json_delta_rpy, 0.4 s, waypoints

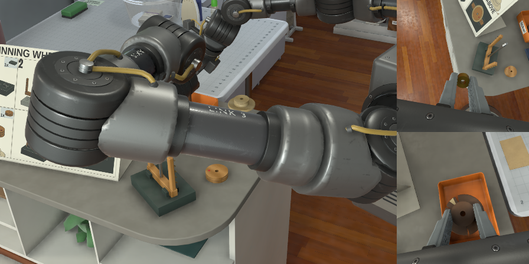R 801 -105 125, 52 14 -84, 26 -97 0, 36. L 495 309 280, 52 -8 -85, -15 -99 0, 20. Camera -179 813 898, 59 -57 -58, -72 -70 -4

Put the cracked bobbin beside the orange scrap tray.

{"right": {"position": {"x": 0.4, "y": -0.6, "z": -6.8}, "grip": 0.00}, "left": {"position": {"x": -0.1, "y": -0.1, "z": 0.2}, "grip": 0.00}}
